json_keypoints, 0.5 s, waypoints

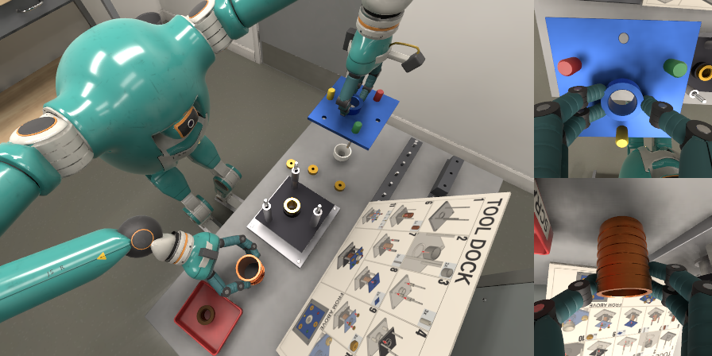R 521 -171 66, 67 33 -67, -45 90 -1, 45, tips 0 -31 145, 12 32 146, -12 31 146. L 521 201 258, 0 0 -100, 0 -100 0, 34, tips 0 26 145, 12 -25 146, -12 -24 146. Base. Camera 626 -185 634, -32 34 -88, 79 61 -6
{"right": {"points": [441.5, -210.2, 146.6, 535.9, -200.5, 66.2, 506.7, -141.9, 65.7], "thumb": [0.0, -31.0, 144.7], "index": [11.5, 32.1, 146.1], "middle": [-11.5, 30.9, 146.3]}, "left": {"points": [520.5, 201.2, 377.6, 520.7, 174.3, 257.6, 520.7, 228.2, 257.6], "thumb": [0.0, 26.4, 145.0], "index": [11.5, -25.0, 146.1], "middle": [-11.5, -24.1, 145.8]}, "base": [0.0, 0.0, 0.000]}

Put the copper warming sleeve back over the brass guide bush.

{"right": {"points": [440.7, -210.8, 146.8, 536.7, -205.2, 66.0, 503.7, -138.7, 65.5], "thumb": [0.0, -36.1, 145.0], "index": [11.5, 37.1, 146.4], "middle": [-11.5, 36.0, 146.8]}, "left": {"points": [519.7, 200.8, 379.3, 520.1, 181.2, 259.3, 520.2, 220.6, 259.3], "thumb": [0.0, -13.4, 124.1], "index": [11.5, 7.3, 131.9], "middle": [-11.5, 5.3, 133.7]}, "base": [-0.1, -0.3, -0.001]}
